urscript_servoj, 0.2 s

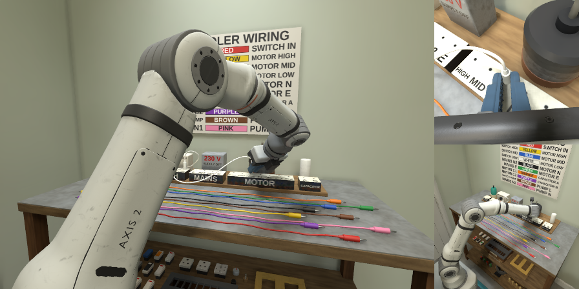R joints 30 24 87 55 61 -93, 677 -169 65, 60 48 -64, 62 -78 0, 10. Torso joints 200. Camera -55 -208 248, 97 22 -14, 22 -97 0
servoj([0.5185, 0.4140, 1.5108, 0.9563, 1.0601, -1.6224])
rq_move(233)
set_torso([0.200])

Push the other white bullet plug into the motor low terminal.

servoj([0.5165, 0.4144, 1.5082, 0.9547, 1.0591, -1.6189])
rq_move(198)
